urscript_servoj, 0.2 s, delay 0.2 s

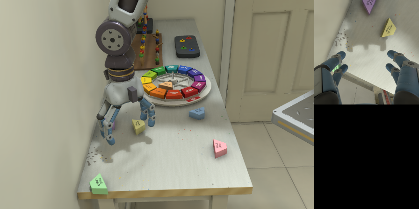R joints -48 49 104 -1 27 138, 588 412 84, 1 0 -100, 2 -100 0, 99, tips 19 -58 146, 18 58 147, -18 58 146, -18 -58 147. Torso joints 520. Base. Camera 14 685 550, 71 -45 -54, -56 -83 -5
servoj([-0.8418, 0.8469, 1.8161, -0.0157, 0.4759, 2.4105])
rq_move(54)
set_thumb([0.019, -0.058, 0.146])
set_index([0.018, 0.058, 0.147])
set_middle([-0.018, 0.058, 0.146])
set_ring([-0.018, -0.058, 0.147])
set_torso([0.520])
set_base([0.000, 0.000, 0.0000])

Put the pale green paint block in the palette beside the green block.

servoj([-0.9948, 0.8856, 1.7247, -0.0052, 0.5310, 2.6710])
set_base([0.000, 0.000, -0.0001])
